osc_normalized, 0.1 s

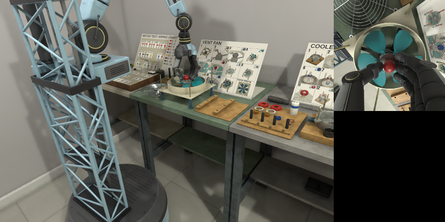R 452 -246 930, -1 0 -100, 83 -56 -1, 29, tips 0 -27 176, 30 22 178, 0 25 178, -30 23 178. Camera -541 -923 1322, 68 58 -45, 61 -79 -8

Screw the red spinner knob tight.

[0.000, 0.000, 0.000, 0.000, 0.000, 0.000, 0.82, 0.000, 0.054, -0.015, 0.000, -0.012, -0.006, 0.000, -0.030, -0.005, 0.000, -0.010, -0.006]
